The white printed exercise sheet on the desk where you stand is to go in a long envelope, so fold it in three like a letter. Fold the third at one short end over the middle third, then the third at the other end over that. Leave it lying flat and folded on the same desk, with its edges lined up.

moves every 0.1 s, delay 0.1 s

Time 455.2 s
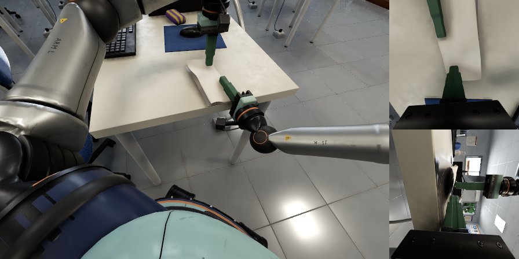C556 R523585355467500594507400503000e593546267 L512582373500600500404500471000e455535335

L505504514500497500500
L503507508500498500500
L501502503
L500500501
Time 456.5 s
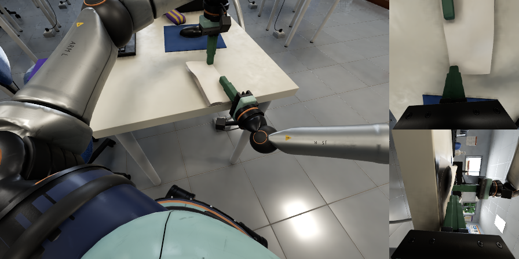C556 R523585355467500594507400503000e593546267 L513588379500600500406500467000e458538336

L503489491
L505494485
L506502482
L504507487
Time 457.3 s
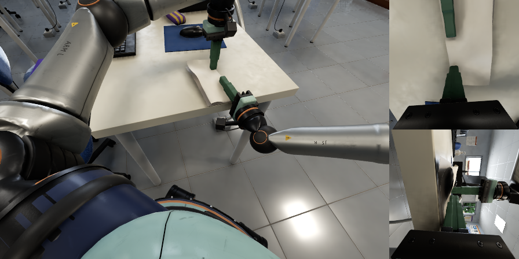C556 R523585355467500594507400503000e593546267 L516588372500600500406500467000e456538336

L503490491
L505494485
L506502482
L504507487
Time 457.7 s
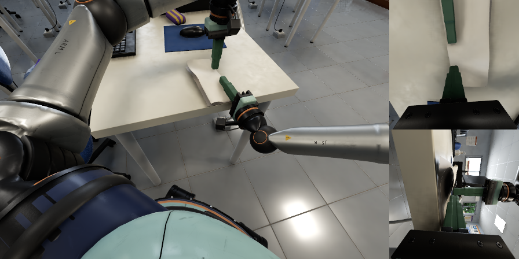C556 R523585355467500594507400503000e593546267 L517586367500600500406500467000e455537336

L502507495
L500505500
hold
hold
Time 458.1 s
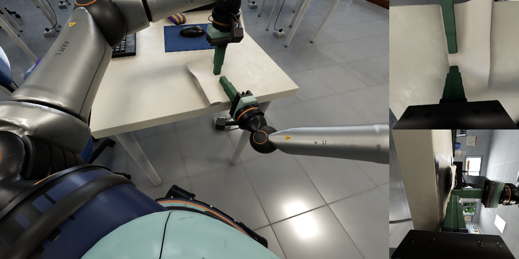C556 R523585355467500594507400503000e593546267 L518588365500600500406500467000e455538336

hold
R500498500 L500498500
R500495500 L500495500
R500494500 L500494500
R500494500 L500494500
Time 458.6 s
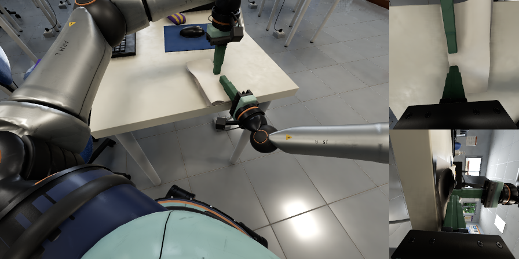C556 R523584355467500594507400503000e593544267 L518587365500600500406500467000e455538336

R500494500 L500494500
R500494500 L500494500
R500494500 L500494500
R500495500 L501494500
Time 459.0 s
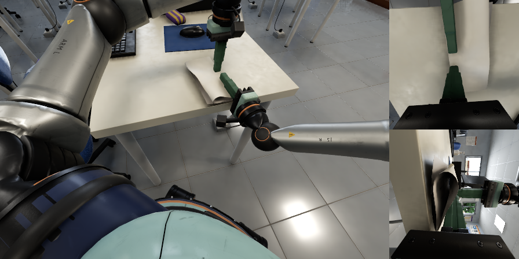C556 R523582355467500594507400503000e593542267 L518584365500600500406500467000e455537336

R500495500 L501495500
R500494500 L500495500
R500494500 L500494500
R501494499 L500493500
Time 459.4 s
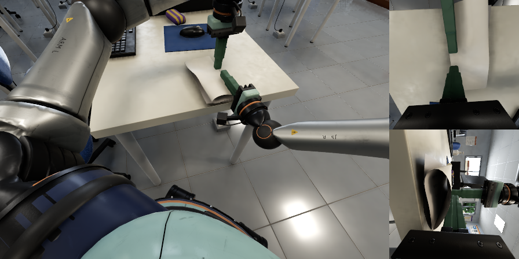C556 R523579355467500595507400503000e594541266 L518582365500600500406500467000e456535335

R507493490 L500488500
R514491480501499499500 L500481500
R518492471 L500478500
R519495466 L500479500
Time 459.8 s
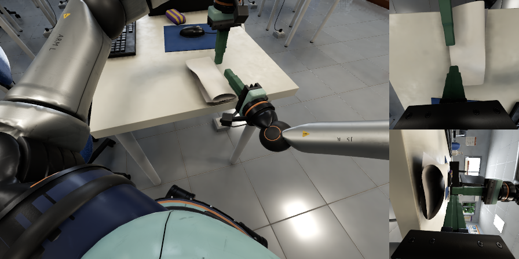C556 R527576349467500594506400502000e600537260 L518575365500600500406500467000e457532335

R518498464 L500479500500499500500
R518502464 L500478500
R517503464 L500478500e506484495
R517503464 L500480501e506482494
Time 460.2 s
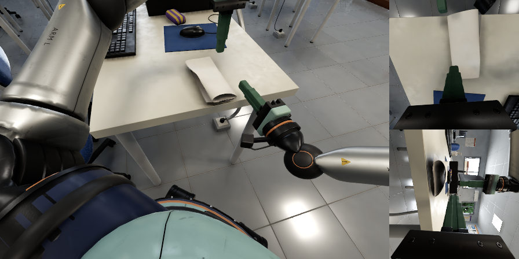C556 R535576332467500594506400502000e610537249 L518566365500600500406500466000e459527333

R515503467e522512470 L500488500e504488496
R512503473 L500497500
R507502485
R502500495
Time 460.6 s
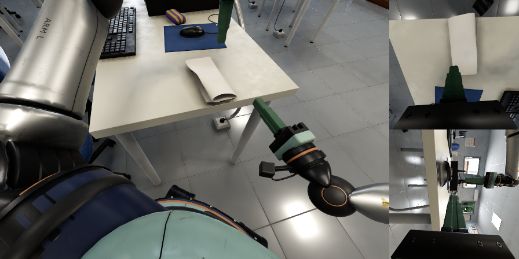C556 R541577319467500594506400502000e617540239 L518562365500600500406500467000e460524332

hold
hold
R484498502
R466496504
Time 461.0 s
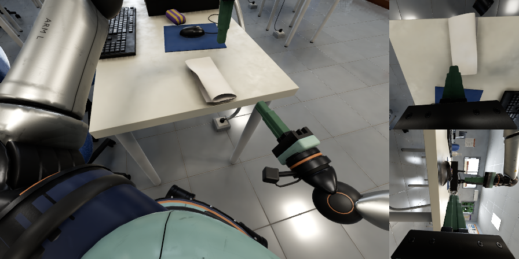C556 R538576319466500594506400502000e616540242 L518562365500600500406500467000e460524332

R456495504
R455495506
R460496518
R468498531
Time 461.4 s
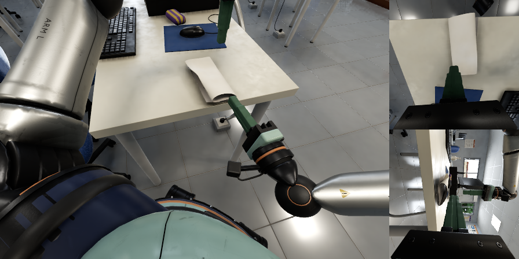C556 R520574324466500594506400502000e603542259 L518562365500600500406500466000e460524332

R476499540
R481501545
R483504546
R484509540
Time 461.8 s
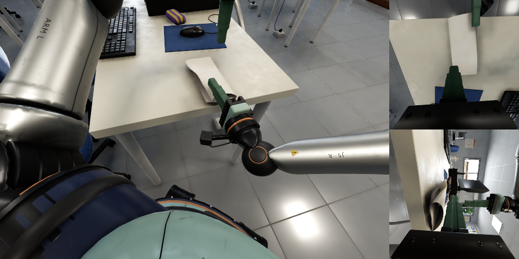C556 R510575343467500594506400502000e591544268 L518562365500600500406500466000e460524332

R487516524
R492523508
R495522500
R496516498
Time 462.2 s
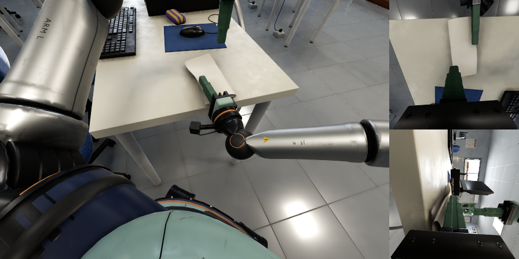C556 R506583349466500594506400502000e585550272 L518562365500600500406500467000e460524332

R499509499
hold
R500501500
hold
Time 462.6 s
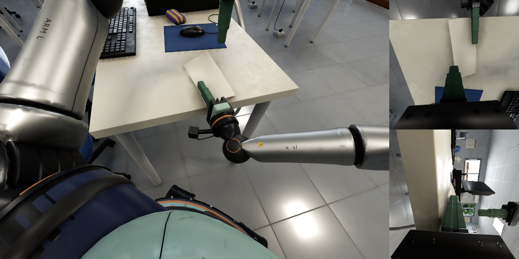C556 R505585349466500594506400502000e585552272 L518562365500600500406500467000e460524332

hold
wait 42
R500497500
R500494500
R500493500
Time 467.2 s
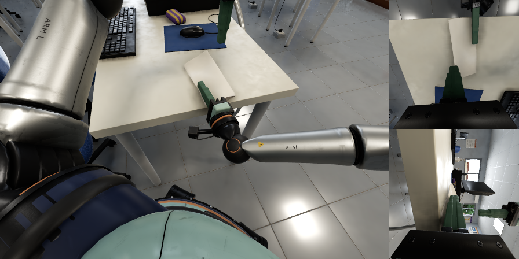C556 R505584349466500594506400502000e585551272 L518562365500600500406500467000e460524332

R500494500
R500494500e499491500
R501493500e500491500
R500494500
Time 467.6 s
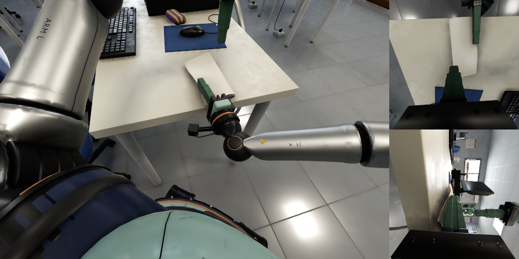C556 R505581348466500594506400502000e585548272 L518562365500600500406500467000e460524332

R500494500 L500500500
R500494500
R500493500
R500493500
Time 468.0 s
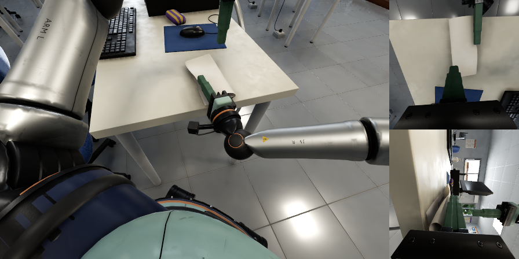C556 R505579348466500594506400502000e585546272 L518562365500600500406500467000e460524332

R500494500
R500494501
R502493499
R514493493
